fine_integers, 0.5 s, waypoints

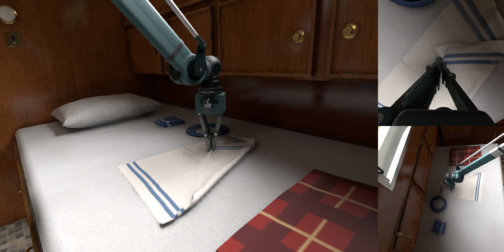R 945 -5 663, -1 1 -100, 62 -79 -1, 2. Camera 342 -669 1015, 57 77 -29, 79 -61 -7
94460,-524,66308,-29573,-10211,118,183

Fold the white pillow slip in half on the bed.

95072,-1326,66100,-29567,-10209,121,0
